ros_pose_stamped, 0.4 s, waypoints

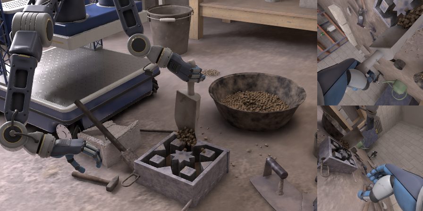R 648 -507 198, 36 31 -88, 67 58 47, 40, tips 12 13 104, 18 66 105, 3 66 105, -10 67 102. L 757 -98 342, 40 85 -33, -83 49 25, 0, tips 14 -43 99, 14 -50 103, 6 -29 63, -8 -26 57. Camera 1356 -1100 830, -54 71 -45, 80 59 -4
right_pose: {position: {x: 0.6480, y: -0.5069, z: 0.1981}, orientation: {x: 0.402, y: 0.883, z: 0.222, w: 0.100}}
right_gripper: {position: 0.0398}
right_thumb: {thumb_x: 0.0120, thumb_y: 0.0133, thumb_z: 0.1045}
right_index: {index_x: 0.0176, index_y: 0.0656, index_z: 0.1050}
right_middle: {middle_x: 0.0034, middle_y: 0.0659, middle_z: 0.1049}
right_ring: {ring_x: -0.0105, ring_y: 0.0665, ring_z: 0.1024}
left_pose: {position: {x: 0.7575, y: -0.0977, z: 0.3418}, orientation: {x: -0.341, y: 0.743, z: 0.373, w: 0.440}}
left_gripper: {position: 0.0000}
left_thumb: {thumb_x: 0.0138, thumb_y: -0.0429, thumb_z: 0.0987}
left_index: {index_x: 0.0137, index_y: -0.0501, index_z: 0.1032}
left_middle: {middle_x: 0.0060, middle_y: -0.0293, middle_z: 0.0628}
left_ring: {ring_x: -0.0076, ring_y: -0.0263, ring_z: 0.0569}

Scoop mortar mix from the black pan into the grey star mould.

right_pose: {position: {x: 0.6480, y: -0.5067, z: 0.1981}, orientation: {x: 0.402, y: 0.883, z: 0.221, w: 0.100}}
right_gripper: {position: 0.0399}
right_thumb: {thumb_x: 0.0121, thumb_y: 0.0138, thumb_z: 0.1041}
right_index: {index_x: 0.0176, index_y: 0.0657, index_z: 0.1050}
right_middle: {middle_x: 0.0034, middle_y: 0.0661, middle_z: 0.1049}
right_ring: {ring_x: -0.0105, ring_y: 0.0664, ring_z: 0.1024}
left_pose: {position: {x: 0.7491, y: -0.1251, z: 0.3436}, orientation: {x: -0.320, y: 0.710, z: 0.413, w: 0.472}}
left_thumb: {thumb_x: 0.0141, thumb_y: -0.0461, thumb_z: 0.0966}
left_index: {index_x: 0.0155, index_y: -0.0435, index_z: 0.1006}
left_middle: {middle_x: 0.0051, middle_y: -0.0330, middle_z: 0.0584}
left_ring: {ring_x: -0.0075, ring_y: -0.0312, ring_z: 0.0517}
